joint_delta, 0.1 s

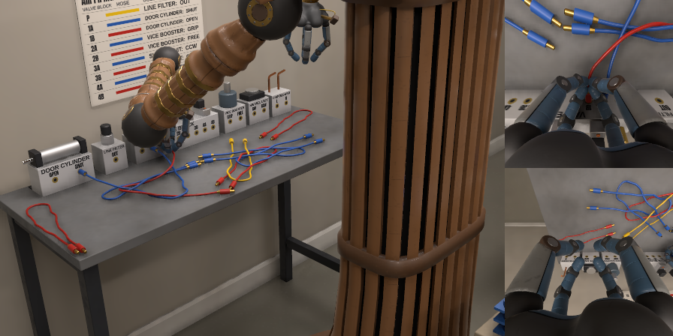R joints 70 62 -71 125 70 -115 -1, 570 -368 274, 11 1 -99, 70 71 8, 33, tips 0 -26 178, 26 0 179, 0 26 179, -26 0 179. L joints 27 48 -70 87 41 -98 2, 739 79 48, 11 0 -99, -71 70 -8, 6, tips 0 13 180, 13 0 180, 2 -13 178, -10 2 178. Torso joints 384. Base. Camera -835 1109 766, 69 -60 -40, -67 -74 -4

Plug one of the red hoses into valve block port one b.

R500500500499500500500501t500500500i500500500m500500500r500500500 L500500499498496506498494t500471479i458500467m498539469r536498471 B500500500
